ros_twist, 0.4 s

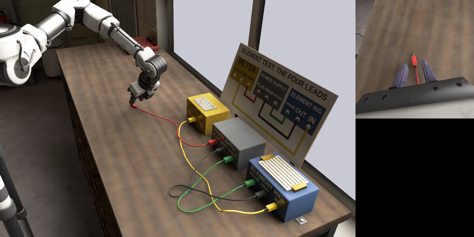R 657 62 43, -12 56 -82, 98 21 0, 36. Base. Camera 221 -979 671, 43 72 -54, 85 -52 0

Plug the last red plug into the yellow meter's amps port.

twist: {linear: {x: -0.007, y: 0.032, z: -0.049}, angular: {x: 0.00, y: 0.00, z: 0.02}}
gripper: {position: 0.036}
cmd_vel: {linear: {x: 0.000, y: 0.000}, angular: {z: 0.000}}
